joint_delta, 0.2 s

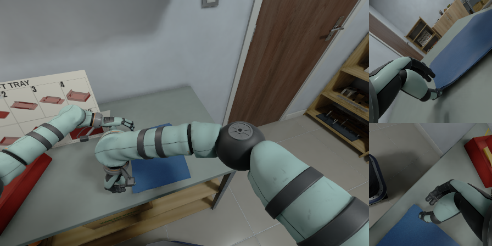R joints 103 -9 -85 66 117 -73 -3, 319 240 826, 14 -31 -94, -41 84 -34, 26, tips 12 20 105, 18 58 105, 4 59 105. L joints 37 66 -29 76 144 -68 -57, 547 339 824, 15 -30 -94, -41 85 -33, 27, tips 13 -20 104, 18 -59 105, 4 -59 105. Torso joints 195. Base. Head 8 36. Camera 177 15 1314, 68 11 -73, 14 -99 -2

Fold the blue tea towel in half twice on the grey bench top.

R500500501497501498498501t500500500i500501500m500500499 Lt500500500i499499501m500500500
